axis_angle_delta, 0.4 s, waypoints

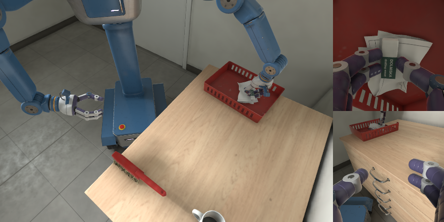R 469 -72 190, -3 96 -27, 100 3 0, 56, tips 0 -37 145, 12 36 147, -12 36 147. L 391 670 65, -23 4 -97, -12 -99 -2, 16, tips 0 18 145, 12 -16 147, -12 -16 146. Camera 997 153 799, -60 6 -80, 13 99 -2

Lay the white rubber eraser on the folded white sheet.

right position: 0.0 0.0 0.0; gripper: 5.6; thumb: 0.0 0.0 0.0; index: 0.0 0.0 0.0; middle: 0.0 0.0 0.0
left position: 0.0 -0.1 -1.1; rotation: 0.24 0.56 -0.79 1.3; gripper: 0.2; thumb: 0.0 -1.1 -0.4; index: 0.0 0.8 -0.2; middle: 0.0 0.8 -0.3
